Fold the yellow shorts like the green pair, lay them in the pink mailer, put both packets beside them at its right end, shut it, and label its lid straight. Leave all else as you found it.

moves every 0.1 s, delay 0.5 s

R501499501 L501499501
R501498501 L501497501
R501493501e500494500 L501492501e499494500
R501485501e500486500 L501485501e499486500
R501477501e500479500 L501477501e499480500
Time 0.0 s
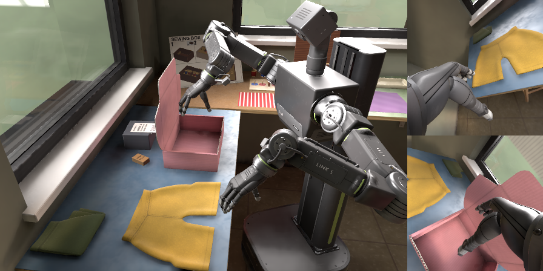C532 R492633509500600500404500474081t513490603i518589604m503589605r489590602l476588586e513586592 L523651412500600500597500526081t513510603i518411604m503410605r489410602l476412586e613631393

R501470502e500474500 L501470501e497478500
R501468502e500472500 L501467501e497476500
R500467501e500470500 L501467501e497474500
R500469501e500471500 L501469501e498473500
R501471501e500472500 L501471501e499473500
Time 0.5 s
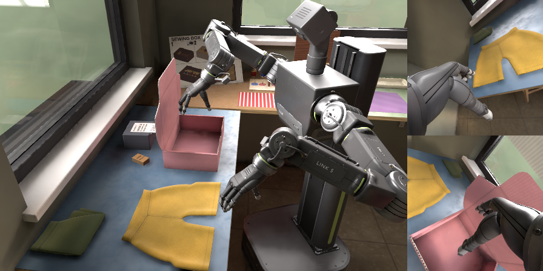C532 R491631509500600500404500474081t513490603i518589604m503589605r489590602l476588586e513584592 L523649412500600500597500526081t513510603i518411604m503410605r489410602l476412586e613630393

R501472501e500473500 L501472501e499474500
R501472501e500473500 L501472501e499475500
R501474501e499474500 L501473501e499474500
R501473501e499473500 L501472501e499474500
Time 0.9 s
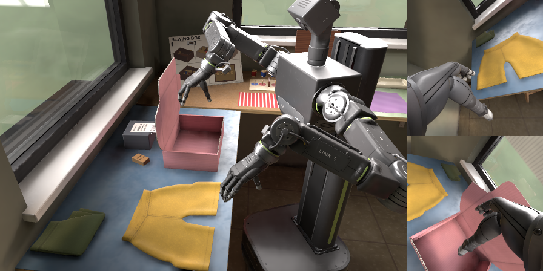C532 R492622509500600500404500474081t513490603i518589604m503589605r489590602l476588586e513576592 L523640412500600500597500526081t513510603i518411604m503410605r489410602l476412586e613622393

R501472501e499473500 L501472502e499473500
R501471502e500472500 L501471502e499473500
R501472502e500473500 L501472502e499473500
R501474502e499474500 L501474501e500474500
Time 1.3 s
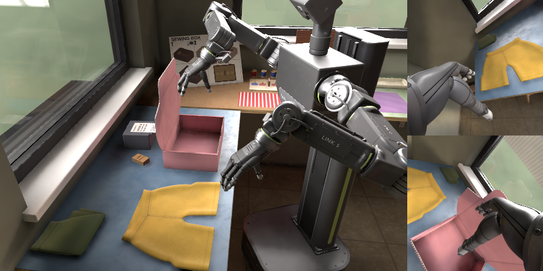C532 R492613509500600500404500474081t513490603i518589604m503589605r489590602l476588586e513567592 L523631412500600500597500526081t513510603i518411604m503410605r489410602l476412586e613613393

R501480501e498476500 L501479501e502474500
R500487501 L501486501
hold
hold
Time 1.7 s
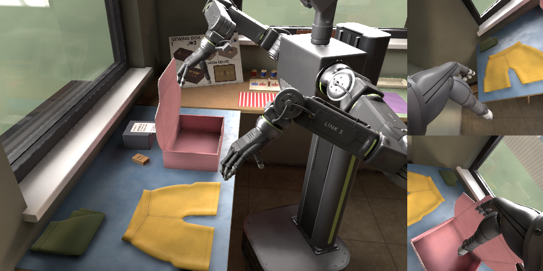C532 R492604509500600500404500474081t513490603i518589604m503589605r489590602l476588586e513558592 L523622412500600500596500526081t513510603i518411604m503410605r489410602l476412586e613604393

hold
hold
L502499501
B501503499
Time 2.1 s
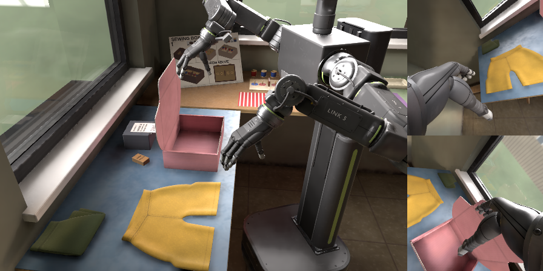C532 R492597509500600500404500474081t513490603i518589604m503589605r489590602l476588586e513550592 L523615412500600500597500526081t513510603i518411604m503410605r489410602l476412586e613596393

B502510497
R501499500 B504518494
B506526492
B507533490
B509540487
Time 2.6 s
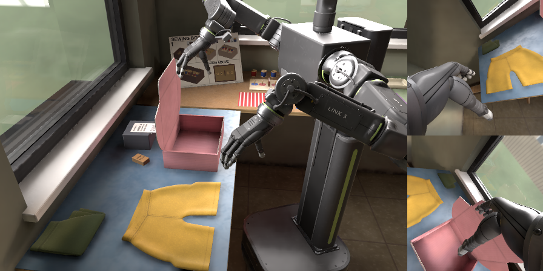C532 R491597509500600500404500474081t513490603i518589604m503589605r489590602l476588586e513550592 L523615412500600500597500526081t513510603i518411604m503410605r489410602l476412586e613595393

B511546485
B512551484
B513556483
B514560481
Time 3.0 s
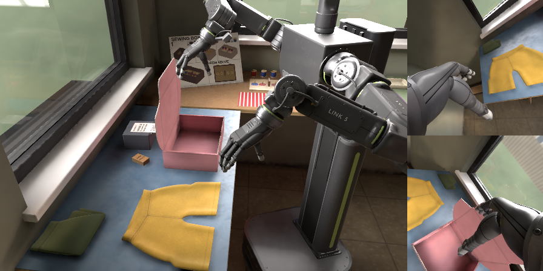C532 R491597504500600500403500475081t513490603i518589604m503589605r489590602l476588586e514550586 L522615407500600500597500525081t513510603i518411604m503410605r489410602l476412586e612595386

B514563480
B514564480
B515564480
B515563480
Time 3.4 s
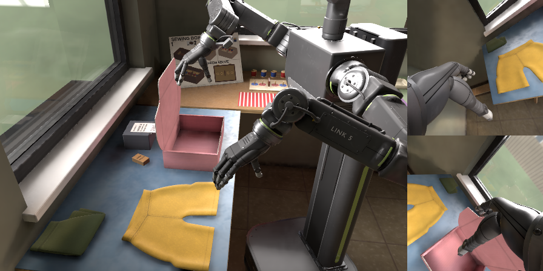C532 R491597489500600500402500479081t513490603i518589604m503589605r489590602l476588586e518550570 L518615391500600500598500521081t513510603i518411604m503410605r489410602l476412586e606595366

B514562480
B514560481
B513556482
B512551484
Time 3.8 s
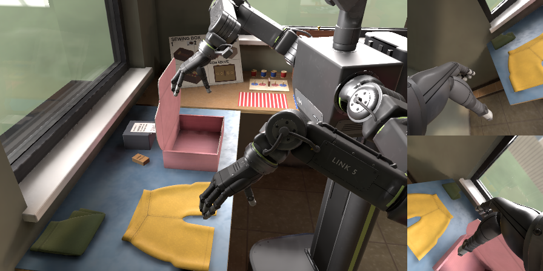C532 R490597468500600500401500485081t513490603i518589604m503589605r489590602l476588586e521550548 L511615368500600500599500515081t513510603i518411604m503410605r489410602l476412586e598595339

B510546485
B509540487
B507532490
B506525492
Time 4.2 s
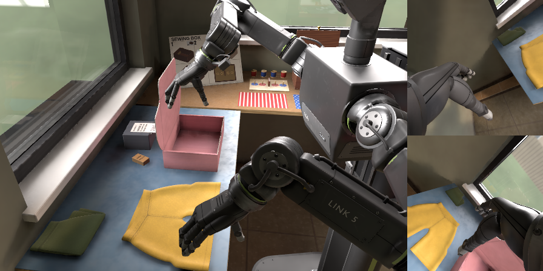C532 R488597448500600500400500491081t513490603i518589604m503589605r489590602l476588586e523550526 L502615347500600500600500509081t513510603i518411604m503410605r489410602l476412586e588595313

B504517494
B502509497
hold
hold
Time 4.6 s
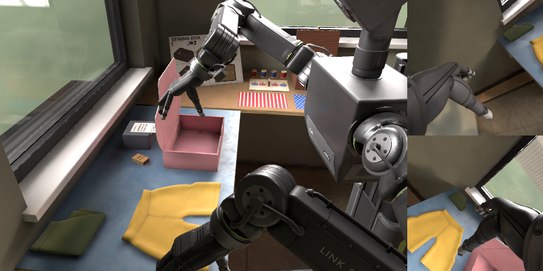C532 R485597432500600500400500496081t513490603i518589604m503589605r489590602l476588586e525550509 L495615331500600500600500504081t513510603i518411604m503410605r489410602l476412586e579595293

hold
hold
hold
R500501501t500505501i500495501m500494500r500495500l500496502 L502500504t500495501i500505501m500506500r500506500l500504502
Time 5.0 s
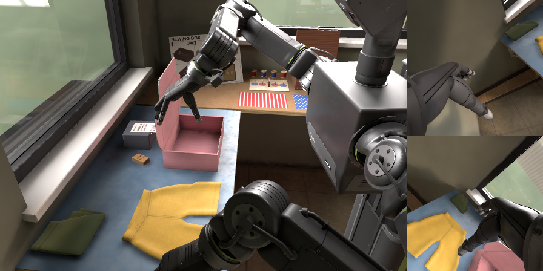C532 R484597426500600500400500497081t513490603i518589604m503589605r489590602l476588586e525550503 L492615325500600500600500503081t513510603i518411604m503410605r489410602l476412586e575595286

R499503503t500511501i500489501m500489500r500489500l500492504e502497500 L503500509500501500500t500489501i500511501m500511500r500511500l500508504e496502501
R497507505t500511501i500487501m500488500r500488500l500492504 L503502515500502500500t500489501i500513501m500512500r500512500l500508504e493503502
R496510506500499500500t500512500i500489500m500488500r500488500l500494503e502497501 L502504520500503500500t500488500i500511500m500512500r500512500l500506503e490503502
R494513506t500508500i500494500r500493500l501493502 L502506527500504500500t500492500i500506500r500507500l501506502e486503503
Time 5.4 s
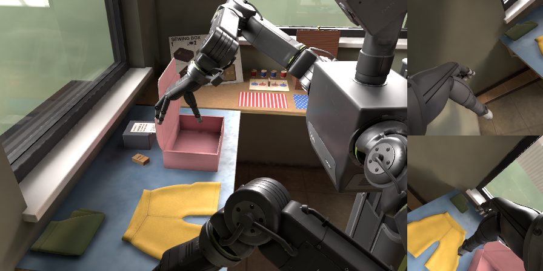C532 R484597427500600500400500497081t513490603i518589604m503589605r489590602l476588586e524550502 L492615326500600500600500503081t513510603i518411604m503410605r489410602l476412586e575595286

R492515507t500510500i500496500m500497500r500494500l501493502e497511505 L502507533500504500500t500490500i500504500m500503500r500506500l501507502e483501503
R490518508500498500500t500502500i500499500m500498500r500499500l500498501 L504508539500505500500t500498500i500501500m500502500r500502500l500502501e480499504
R489522510t500503500i500499500r500496500l500498500 L505509545500506501500t500497500i500502500r500503500l500503500e477498505
R488526511500498501500t501517498i500491499m500494499r500497500l500497500 L505511551500507500500t501483498i500509499m500506499l500503500e471497507
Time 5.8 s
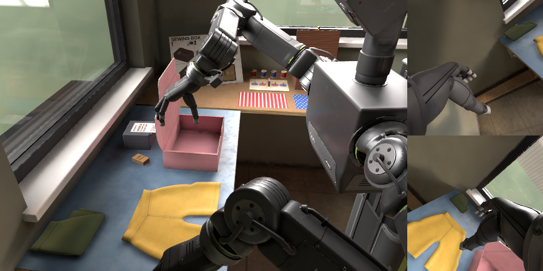C532 R483598427500600500400500497067t513499605i518578606m503580605r490580602l476581589e525549502 L492615327500600500600500502067t513501605i518422606m503420605r490420602l476419589e574595286

R487529512499498501500t500501500i500499500m500498500r500498500l500499500 L504513556500507500500t500499500i500501500m500502500r500502500l500501500e464496510
R486530514499497500500t500505500i500497500m500497500l500499500 L505514561500508500500t500495500i500503500m500503500l500501500e458493513
R485531516500497500500t499492500i500502500m500500501 L506515564500508500500t499508500i500498500m500500501e453490518
R486532516500497500500t500495500 L507516564500508500500e452489520
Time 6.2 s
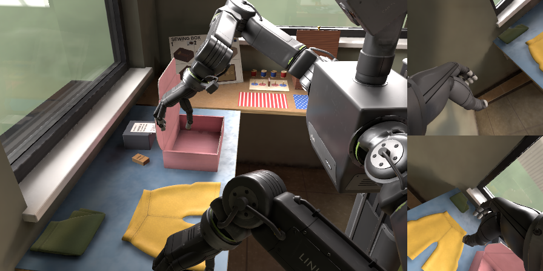C532 R481602429501600500400501496050t513509605i518572606m503573605r490572602l477574592e524551504 L493618336500600500600500498050t513491605i518428606m503427605r490428602l477426592e570596287

R486531515 L508517563500508500500t500505500e451489525
R487532514500498501500 L507519562501508500500e450488531
R486532514500498501500 L505520562501507500500e449485535
R486533515500497500500 L505521560501507500500e451482539
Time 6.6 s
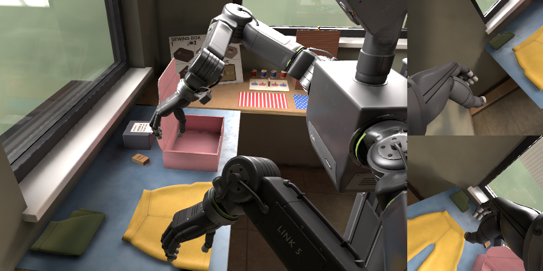C532 R476611432500600500400500494041t513515604i518568605m503569605r490569602l477572592e523557506 L494622353500600500600500490041t513485604i518432605m503431605r490430602l477428592e559595290

R486533516500497500500 L506521559500507500500e452478543
R488533517 L507522558500507501500e455477548
R489532517500497501500 L509523558500507501500
R490531518500497501500 L509522558500507500500e461498554
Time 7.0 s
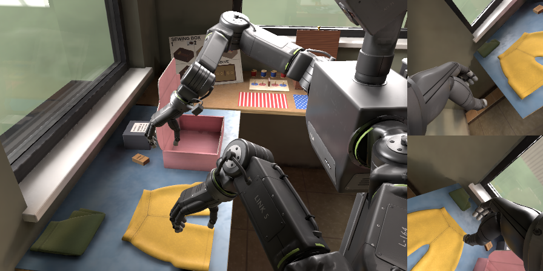C532 R471621437500600500400500491045t513511604i518569605m503569606r490569602l477571592e522563509 L495627373500600500598500482046t513490604i518432605m503431606r490431602l477429592e544591297

R489529520500497501500 L509521560500507500500
R488530520500497500500 L508522562501507500500
R487530520500497500500 L507523564501507500500e474517561
R487531520500497500500 L506525563501507500500
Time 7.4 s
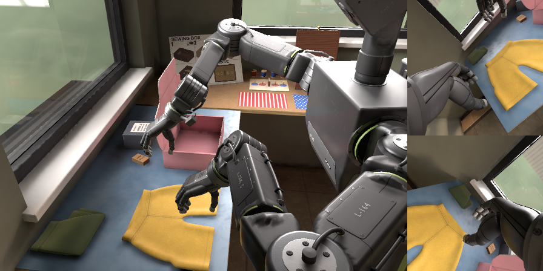C532 R467631442501600500401501488046t513510604i518569605m503569606r490569602l477571592e522568511 L497634392500600500597500474046t513490604i518432605m503431606r490431602l477429592e528585310

R488532519500497501500 L506525561501507501500
R490533517500497501500 L507526561501507501500e489521559
R492533515500497501500 L509526561501506501500
R493533513 L509528559501506500500
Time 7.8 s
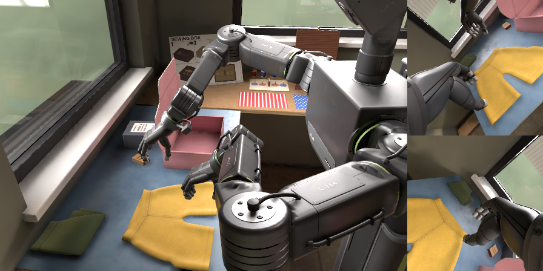C532 R463641447500600500401500485046t513510604i518569605m503569606r490569602l477571592e523574513 L499641411500600499595499467046t513490604i518432605m503431606r490431602l477429592e516586328

R495534512500498500500 L509530555501505500500
R496535510 L508531551501504500500
R497535507 L508532548501503501500e512543542
R498534506 L507533543501502501500e518552536
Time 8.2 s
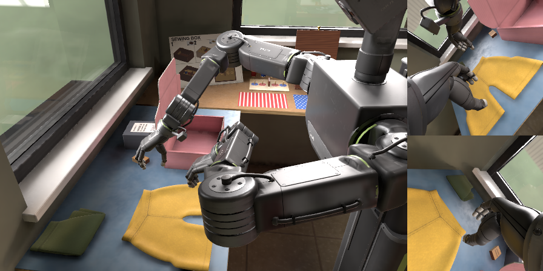C532 R459652454500600500402500481046t513510604i518569605m503569606r490569602l477571592e523579515 L500650430500600499592500460046t513490604i518432605m503431606r490431602l477429592e510592347

R498531505 L506533537e523556530
R498527505 L505532530e524550524
R499524503 L505531523e524543520
R500520502 L504529518e523538516
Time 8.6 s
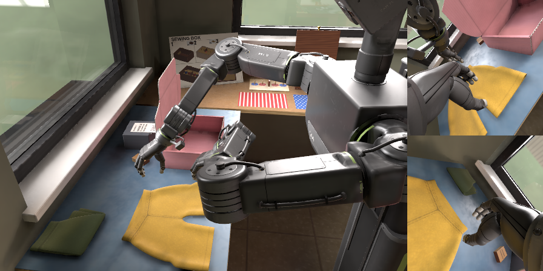C532 R456663458500600500402500479046t513510604i518569605m503569606r490569602l477571592e523585515 L503659448501600499589499455046t513490604i518432605m503431606r490431602l477429592e510599364

R500517501 L504525514e522533513
R500513500 L503521511
R501510499 L502516507e515520507
L501510504
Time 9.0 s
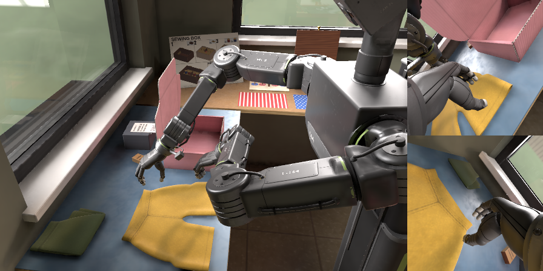C532 R455673460501600500402501479046t513510604i518569605m503569606r490569602l477571592e522591513 L504669462500600500588500453046t513490604i518432605m503431606r490431602l477429592e516614376

R501502499
hold
hold
hold
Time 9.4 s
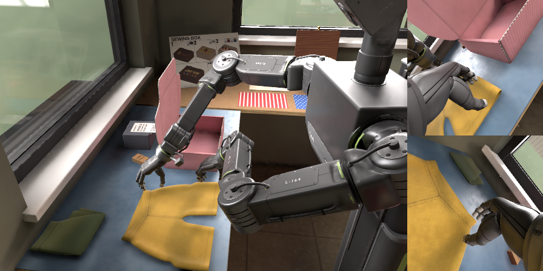C532 R455679461500600500402500479046t513510604i518569605m503569606r490569602l477571592e521594512 L505677467500600500589500453046t513490604i518432605m503431606r490431602l477429592e523625380

hold
hold
R502498499 L501499498
hold
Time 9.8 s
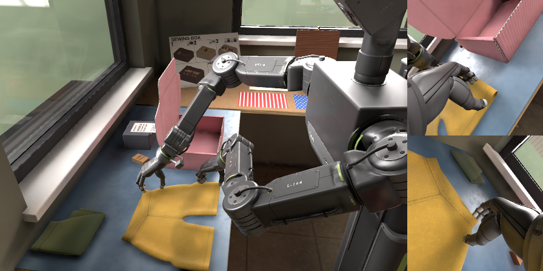C532 R455681461500600500402500479046t513510604i518569605m503569606r490569602l477571592e521595511 L505680469500600500589500454046t513490604i518432605m503431606r490431602l477429592e525628382

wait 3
R501501499 L501501499
R500504499 L501504500
R500507499 L501507500
R500508499 L501508501
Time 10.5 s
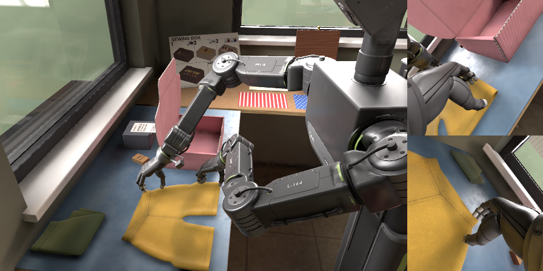C532 R455680460500600500402500479046t513510604i518569605m503569606r490569602l477571592e521595512 L505680468500600500589500454046t513490604i518432605m503431606r490431602l477429592e525628381

R500508499 L500507501
R501506499 L500506500
R501504499 L501504499
R501503499 L501503499
R501503499 L501503499
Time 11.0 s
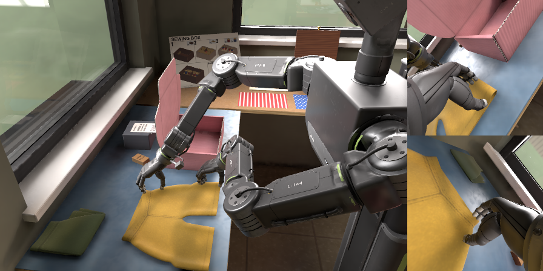C532 R455682460500600500402500479046t513510604i518569605m503569606r490569602l477571592e521596511 L505682468500600500589500454046t513490604i518432605m503431606r490431602l477429592e525628381

R501503499 L501503499
R501504499m500500499 L501503499
L500503499
L500504499
